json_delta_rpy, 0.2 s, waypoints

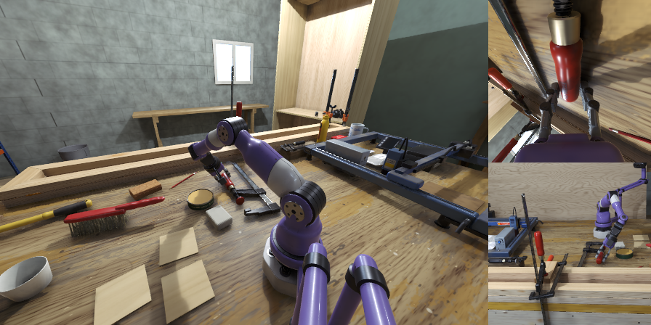R 324 -317 28, -14 -57 -81, 64 57 -51, 33. Camera 28 312 438, 27 -86 -43, -95 -30 0

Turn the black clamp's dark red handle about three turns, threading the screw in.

{"arm": {"position": {"x": 1.2, "y": 1.5, "z": -1.1}, "rotation": {"roll": -6.8, "pitch": 6.8, "yaw": -0.7}, "grip": 0.28}}
